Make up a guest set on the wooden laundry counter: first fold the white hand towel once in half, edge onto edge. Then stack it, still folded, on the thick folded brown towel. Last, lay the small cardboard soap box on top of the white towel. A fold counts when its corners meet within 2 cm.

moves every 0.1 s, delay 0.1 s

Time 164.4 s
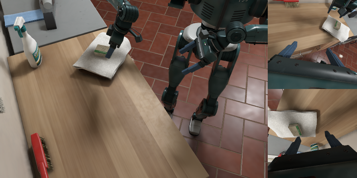C553 R477687444460591506485500401083e476650511 L551669410429571501502500600101e664622399

hold
hold
hold
hold
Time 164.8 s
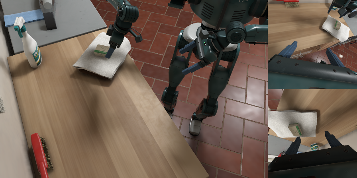C553 R477687444460591506485500401083e476650511 L551669410429571501502500600101e664622399

hold
hold
hold
hold
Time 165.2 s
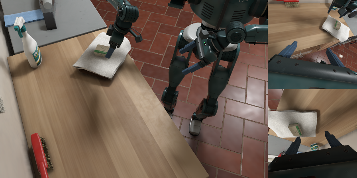C553 R477687444460591506485500401083e476650511 L551669410429571501502500600101e664622399

done
